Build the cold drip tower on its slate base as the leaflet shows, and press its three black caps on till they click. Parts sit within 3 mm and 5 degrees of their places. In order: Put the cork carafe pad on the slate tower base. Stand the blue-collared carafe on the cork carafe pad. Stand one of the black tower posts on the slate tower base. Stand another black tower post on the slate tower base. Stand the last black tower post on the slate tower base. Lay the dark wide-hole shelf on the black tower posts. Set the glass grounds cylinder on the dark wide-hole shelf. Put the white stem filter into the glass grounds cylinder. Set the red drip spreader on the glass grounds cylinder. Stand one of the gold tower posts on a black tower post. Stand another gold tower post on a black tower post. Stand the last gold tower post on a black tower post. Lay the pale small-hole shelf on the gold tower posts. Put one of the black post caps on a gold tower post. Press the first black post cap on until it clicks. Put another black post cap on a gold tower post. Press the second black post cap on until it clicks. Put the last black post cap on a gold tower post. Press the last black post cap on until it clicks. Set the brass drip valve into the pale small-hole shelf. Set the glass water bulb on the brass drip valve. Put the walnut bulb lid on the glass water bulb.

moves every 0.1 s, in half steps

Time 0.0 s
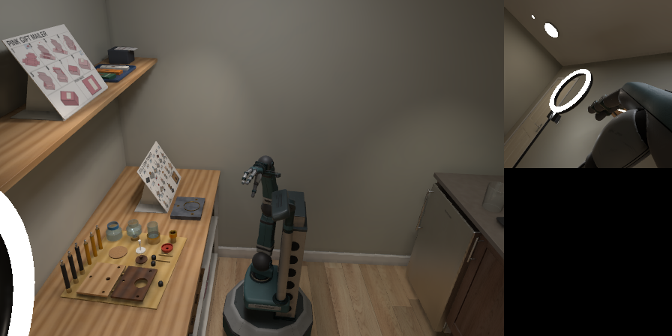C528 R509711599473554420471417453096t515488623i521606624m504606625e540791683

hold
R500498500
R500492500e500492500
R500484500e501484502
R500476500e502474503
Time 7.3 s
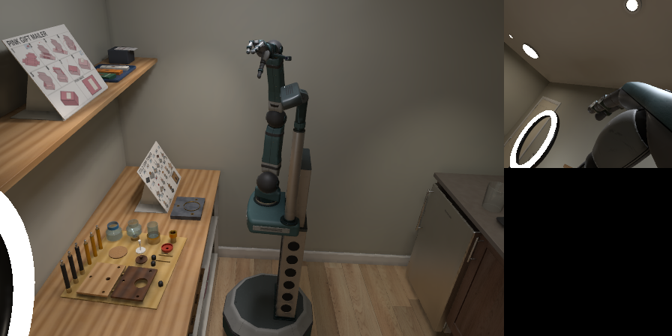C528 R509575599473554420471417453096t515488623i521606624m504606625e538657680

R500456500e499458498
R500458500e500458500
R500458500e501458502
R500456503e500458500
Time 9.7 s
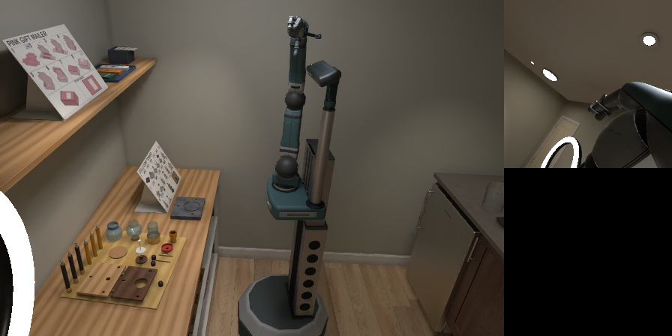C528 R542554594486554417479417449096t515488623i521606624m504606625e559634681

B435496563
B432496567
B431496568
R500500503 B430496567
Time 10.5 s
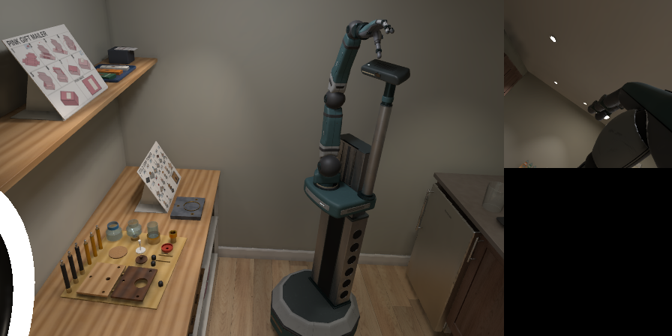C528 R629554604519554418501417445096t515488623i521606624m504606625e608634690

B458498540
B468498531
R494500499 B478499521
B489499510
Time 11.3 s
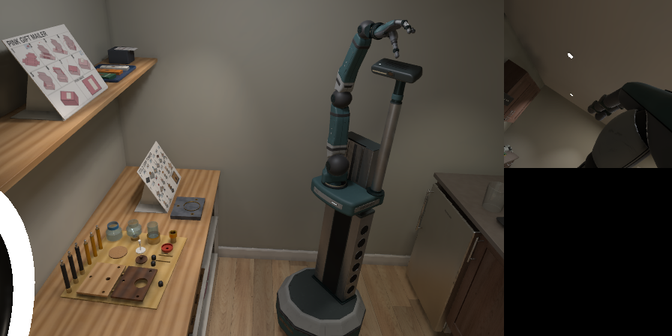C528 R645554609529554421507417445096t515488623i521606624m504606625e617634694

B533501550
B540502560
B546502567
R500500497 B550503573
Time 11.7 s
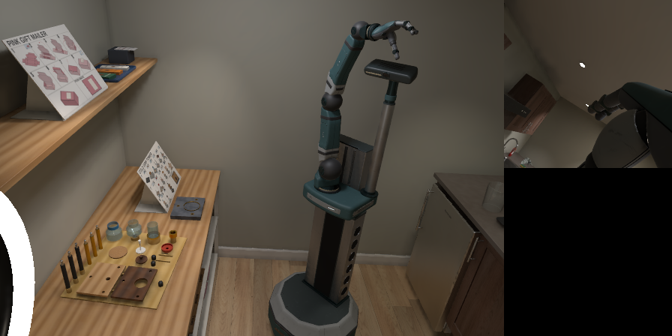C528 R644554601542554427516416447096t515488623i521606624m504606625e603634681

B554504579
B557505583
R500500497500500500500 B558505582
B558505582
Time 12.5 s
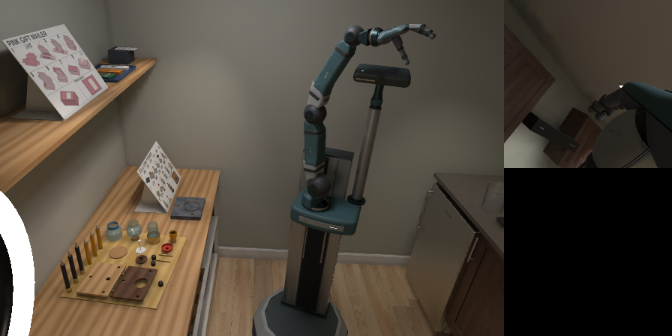C528 R649554580570554453538416460096t515488623i521606624m504606625e576634635

B540503553
B532502543
B525502532
B517501522
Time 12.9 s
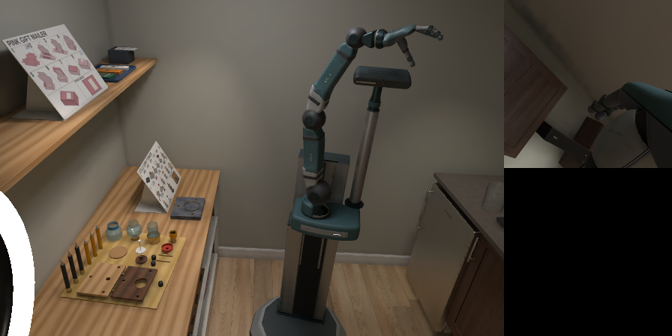C528 R651554575575554462543417465096t515488623i521606624m504606625e573634618

B508501510
R498500501
hold
hold
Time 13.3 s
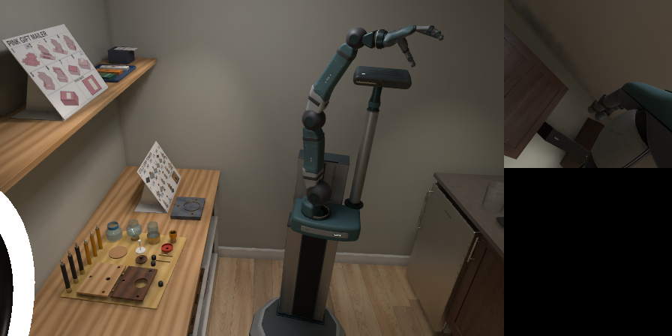C528 R651554575575554462543416465096t515488623i521606624m504606625e572634616

hold
hold
hold
hold
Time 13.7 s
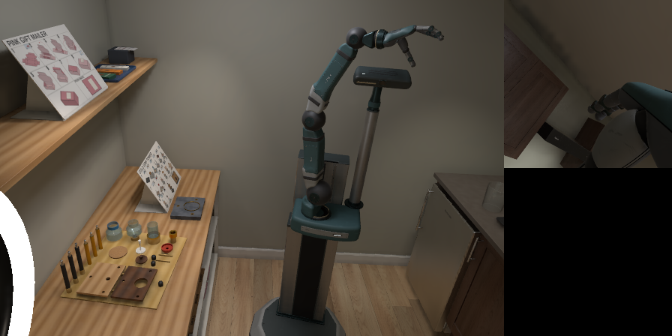C528 R651554575575554463543416465096t515488623i521606624m504606625e572634616

hold
B500500500
B502500497
B506500490
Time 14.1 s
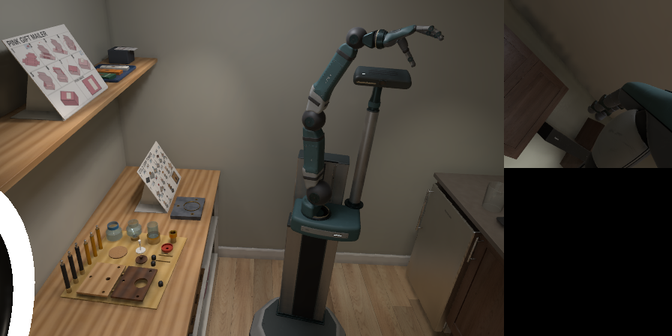C528 R651554574575554462543416465096t515488623i521606624m504606625e572634616

B513500479
B519499468
B525499457
R498500497500500500500 B530498449
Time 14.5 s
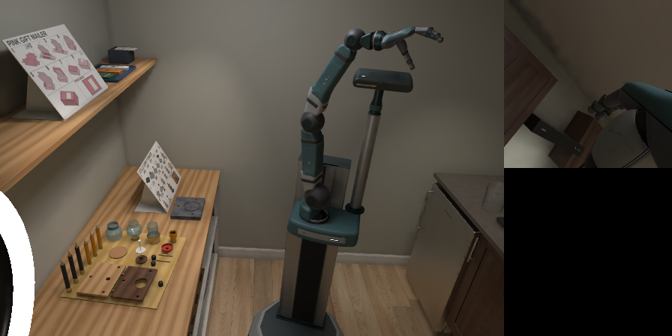C528 R645554560572554456539416462096t515488623i521606624m504606625e570634610

B535498441
R498500497 B539497434
B543497428
B546496424
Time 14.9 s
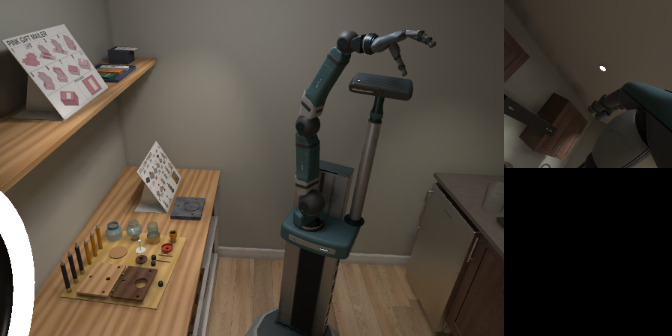C528 R630554538563554445533417456096t515488623i521606624m504606625e563634599

B549496420
B551495417
B553495416
B553495416
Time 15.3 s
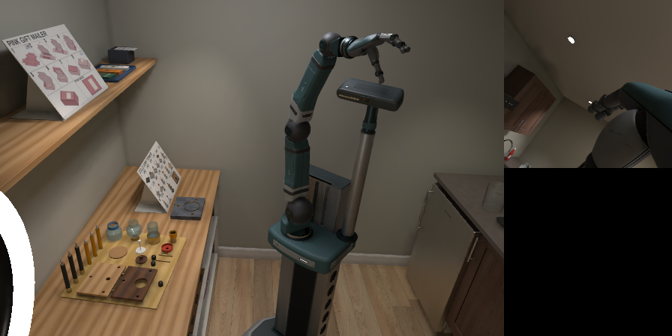C528 R598554508546554430520417449096t515488623i521606624m504606625e552634585

B553495418
B552495419
B551495422
B548496427
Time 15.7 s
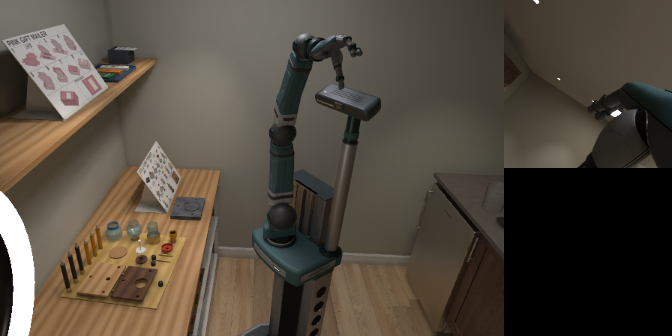C528 R567554490530554421508417446096t515488623i521606624m504606625e537634575

B545496433
B541496437
B537497443
B532497453
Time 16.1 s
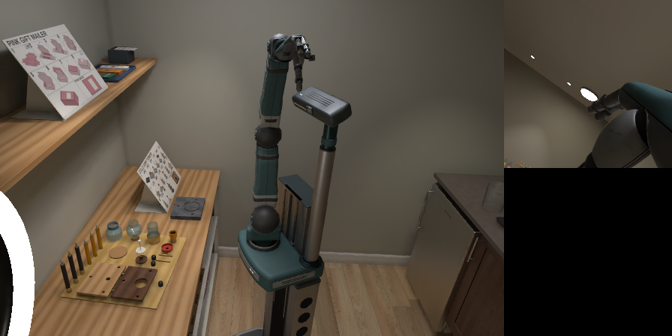C528 R533554480512554417496417445096t515488623i521606624m504606625e523634569

B528498460
B522498468
B516498477
B509498485
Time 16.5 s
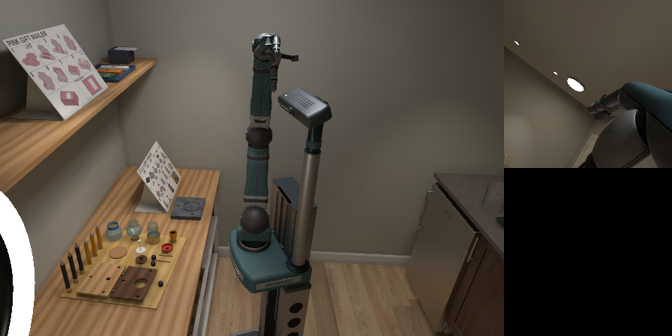C528 R517554477505554416491417446096t515488623i521606624m504606625e515634567

hold
R506500501
hold
hold
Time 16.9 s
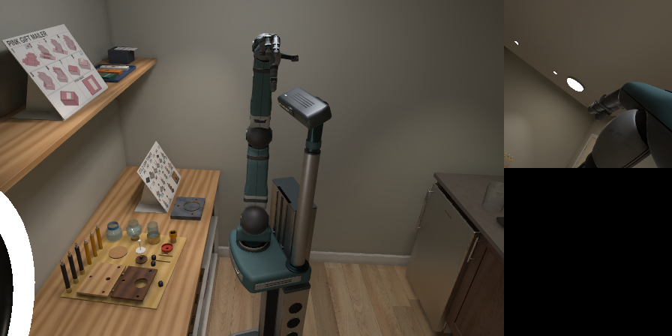C528 R518554477505554416491416446096t515488623i521606624m504606625e514634567

hold
hold
hold
hold
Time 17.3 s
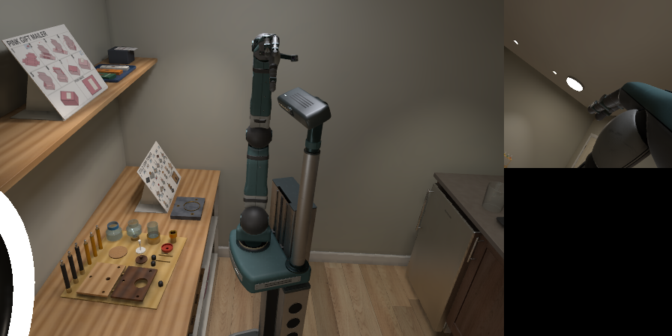C528 R518554477505554416491416446096t515488623i521606624m504606625e514634567

hold
B500500500
Ri501500500
Ri502500500m501500500
Rm502500500
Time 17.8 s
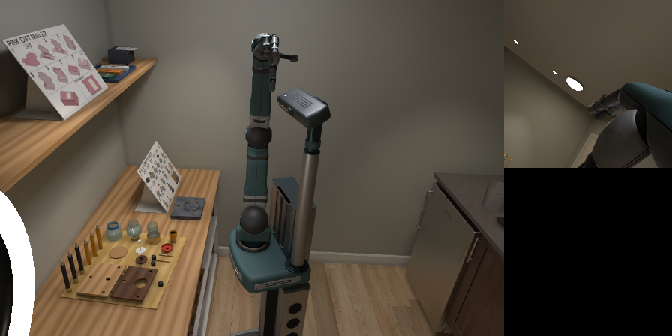C528 R517554477504554416491416446096t515488623i522605624m504606625e514634567

Rm502500500
Ri501500500
hold
hold
hold
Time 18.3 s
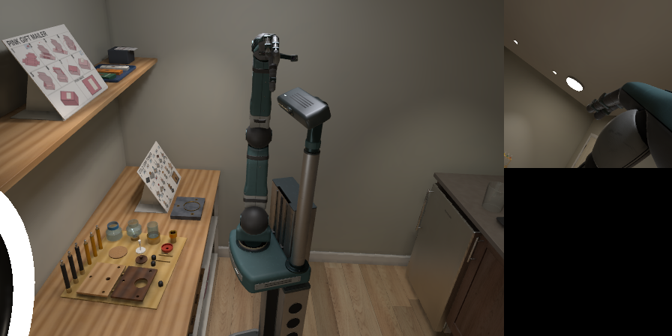C528 R517554477505554416491416446096t515488623i524605624m506606625e514634567

R484508489503506500500t500501500m500499500
R466518475504514499500
R444528462507520500500
R426538455510526500500
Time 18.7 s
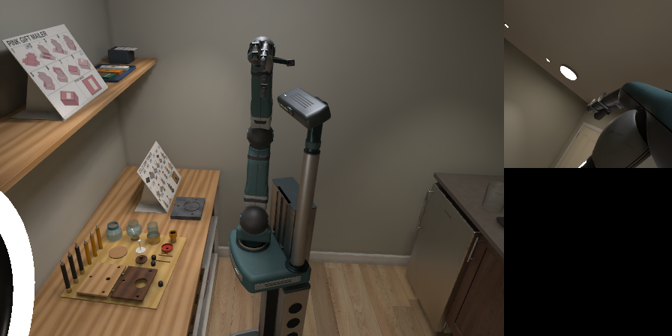C528 R509558472496557418485419444096t515489623i524605624m506606625e516634567

R415544454510528500500
R409546456510528500500
R405548464510528500500
R403550470510528497500
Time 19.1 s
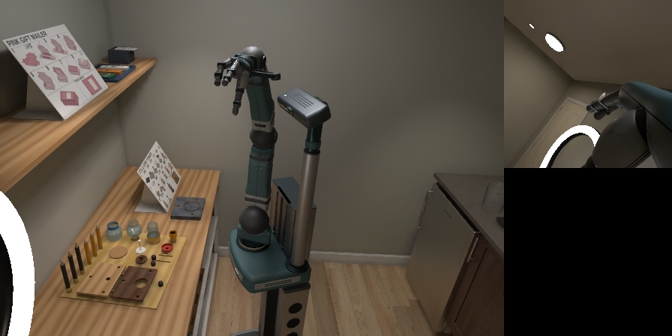C528 R492567464482563424475423442096t515489623i524605624m506606625e519633565

R402552476510528497500
R401554482510526497500
R402556489509526498500
R401558494509524498500
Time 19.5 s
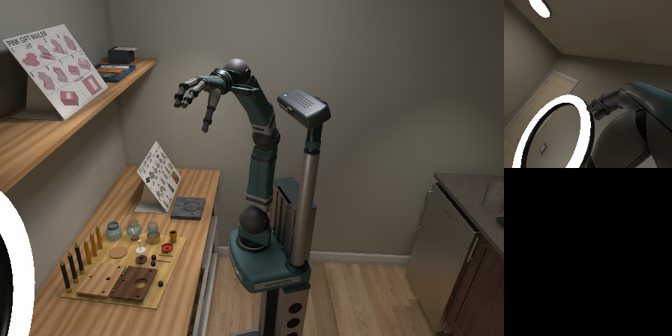C528 R469580460469569434461428443096t515489623i524605624m506606625e521633563

R403560500509524496500
R402562506509524496500
R404564512509522496500
R406564518509522496500
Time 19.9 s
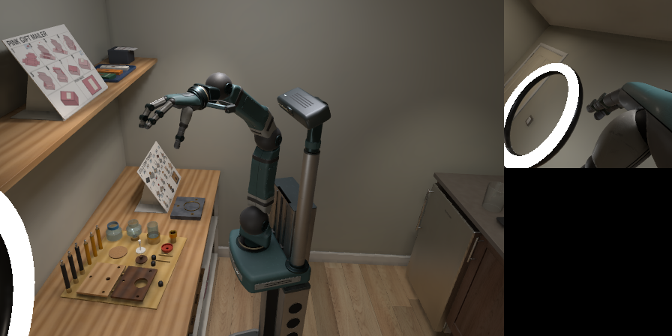C528 R452592461463573443451432445096t515489623i524605624m506606625e523633561

R410564523509522496500
R409566526508522497500
R413568530506522495500
R415568536508522494500
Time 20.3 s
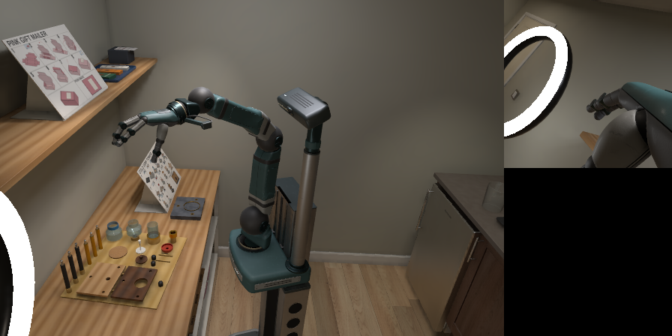C528 R432608467457578454439438451096t515489623i524605624m506606625e524633559

R417568542508520494500
R419568546506520495500
R424570549506520495500
R428572551507520492500
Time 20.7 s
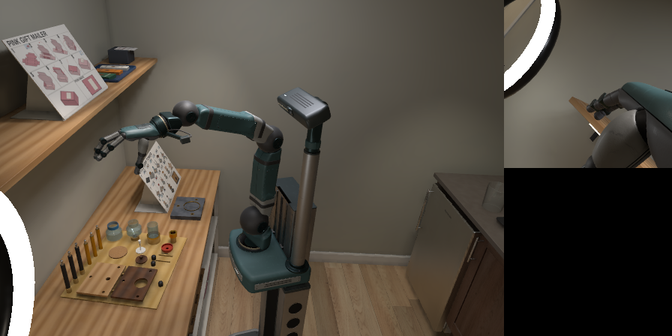C528 R415623476455582464430443458096t515489623i524605624m506606625e524633557

R432574553507518492500
R434578555507518492500
R439580556507518492500
R443580558506516491500
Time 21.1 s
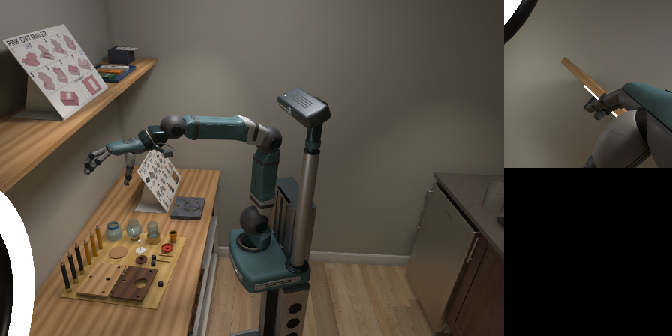C528 R403640488456586474421449465096t515489623i524605624m506606625e523632554

R447580560507516490500
R450580560507516490500
R452582563506516491500
R453578568504518492500
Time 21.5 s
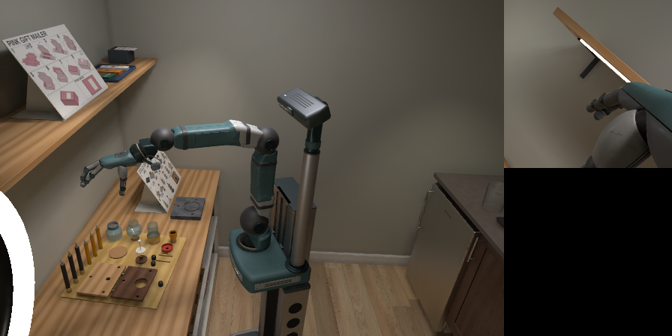C528 R394655498460590481415456471096t515489623i524605624m506606625e520632552

R455576574504518492500
R455572576504518492500
R454564582504518495500
R452560586504520495500
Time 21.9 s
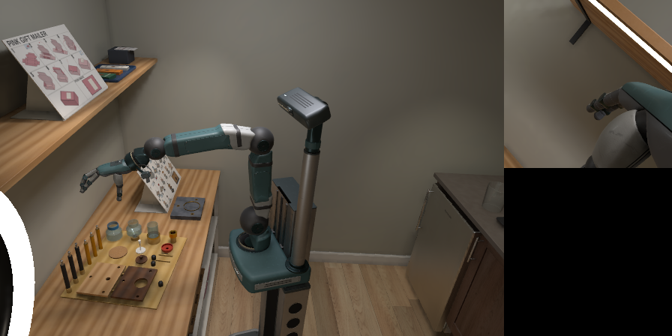C528 R383672516463592489409461483096t515489623i524605624m506606625e515632550

R452554589504520495500
R453554590502518496500
R456558588502518496500
R459562588504518495500
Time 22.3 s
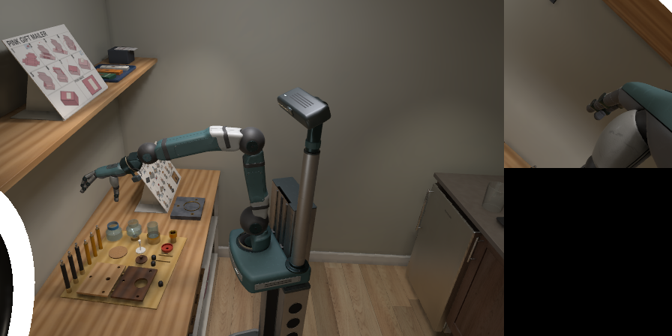C528 R375682532465594494407465494096t515489623i524605624m506606625e507632549

R462566586502516493500
R468570584501516492500
R473574580501514492500
R477578580503514490500
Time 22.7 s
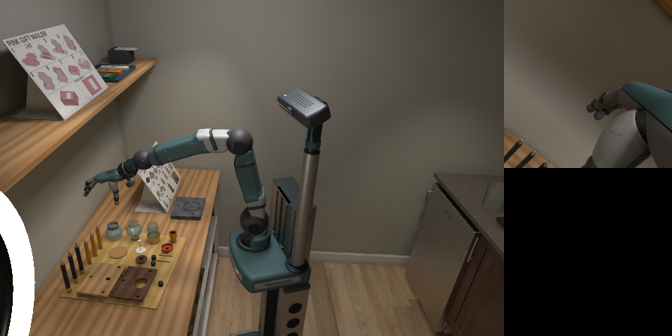C528 R368699551471596499404471506096t515489623i524605624m506606625e497634550

R482584576502514489500
R487586572500514487500
R493588568500512487500
R496592565499512486500
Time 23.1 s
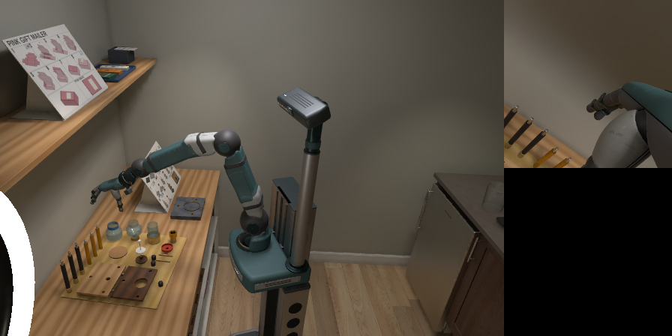C528 R366718565480598501403481514096t515489623i524605624m506606625e486637553

R500594563499510486500
R500594563499510486500
R495594564499510486500
R489592566499510488500
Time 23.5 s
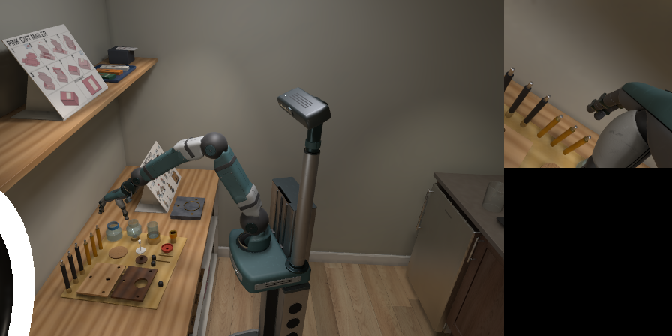C528 R365738578491600501403491522096t515489623i524605624m506606625e474642558

R482588569498510491500
R474584572500510493500
R467582570499510496500
R462580566499510496500
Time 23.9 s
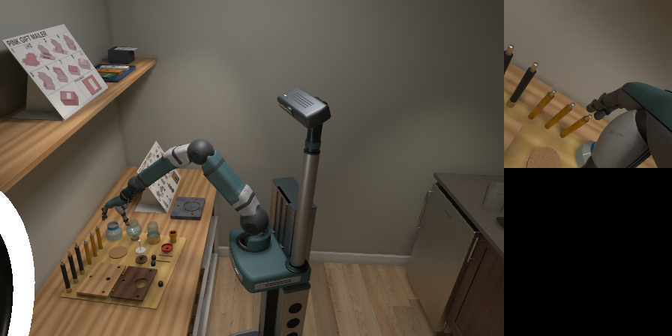C528 R359756592497600500405497530096t515489623i524605624m506606625e461652565

R461578562500508497500
R464570552
R473554538500504500500
R482536523
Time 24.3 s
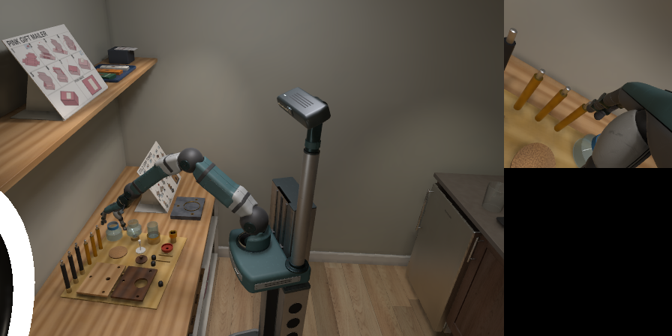C528 R353770602499600500406499533096t515489623i524605624m506606625e450665572

R491518512
R498506504501500502500
hold
hold
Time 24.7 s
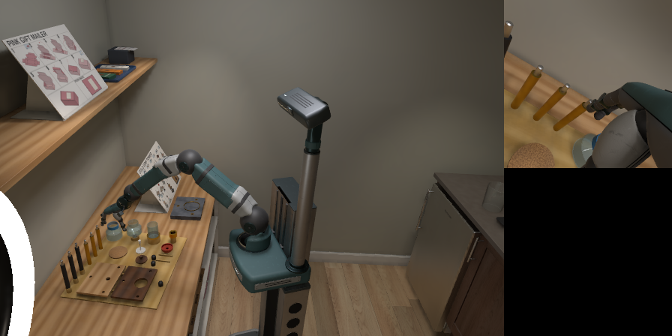C528 R352771603498600501406498533096t515489623i524605624m506606625e449668573

hold
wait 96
R500520500
R502546499
R502576499
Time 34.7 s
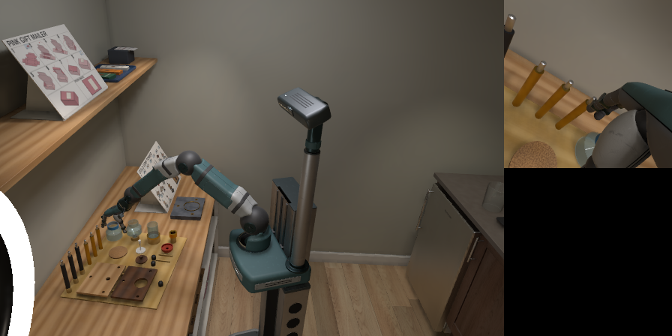C528 R352776603498600501406498533096t515489623i524605624m506606625e447670573

R500592497
R500594497
R502586499
R502566499
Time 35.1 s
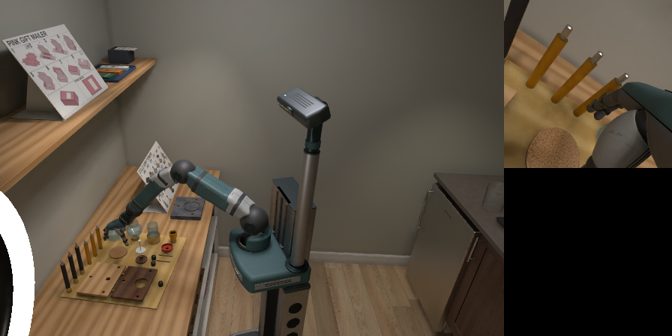C528 R352795603498600500406498533096t515489623i524605624m506606625e441681575

R500544500
R500522500
hold
hold
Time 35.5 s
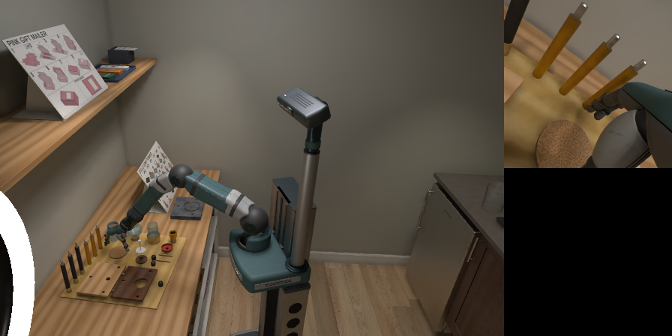C528 R352801603498600501406498533096t515489623i524605624m506606625e439685576

hold
hold
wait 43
R500518500
R502536499
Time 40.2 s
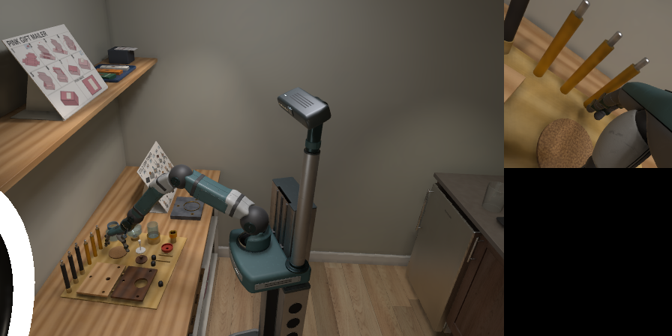C528 R352803602498600501406498533096t515489623i524605624m506606625e439686576

R502544499
R500536500
R500520500
R500506500
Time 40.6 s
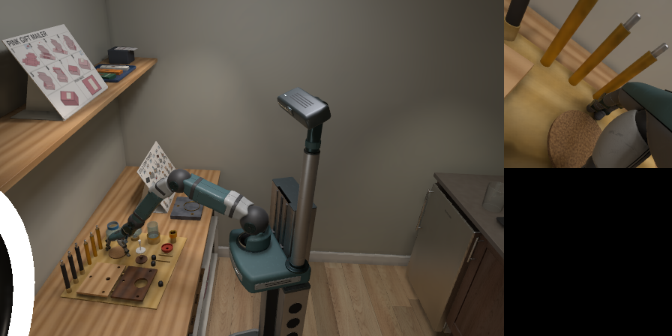C528 R352809602498600501406498533096t515489623i524605624m506605625e437691577

hold
Rt500510501i500492501m500495500
hold
Rt500509501i500494500m500495500
Rt500508501i500495500m500494500
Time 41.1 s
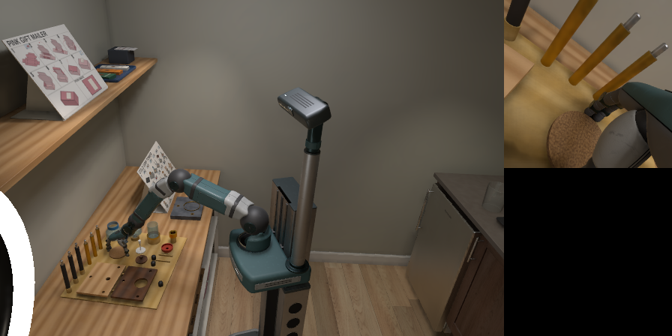C528 R353809602498600501406498533089t515496624i524597625m506601625e437691577

Rt500508500i500495500m500495500
Ri500494500m500494500
Rt500502500i500500501m500494500
Rt500505501i500497501m500499501
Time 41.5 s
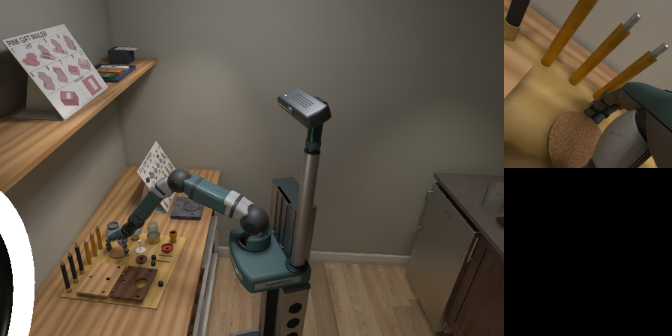C528 R352809602498600500406498533083t515498624i524595625m506596625e437691577

Rt500509501i500495500m500498500
Rt500514501i500493500m500496500
R500502500
hold
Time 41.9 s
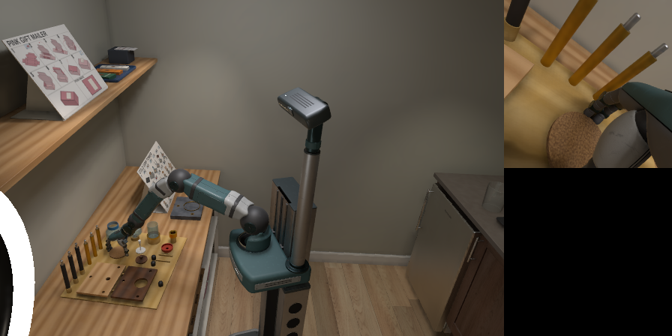C528 R352809602498600500406498533082t515498624i524594625m506596625e437691577

hold
hold
R500500500
hold
hold
R500498500
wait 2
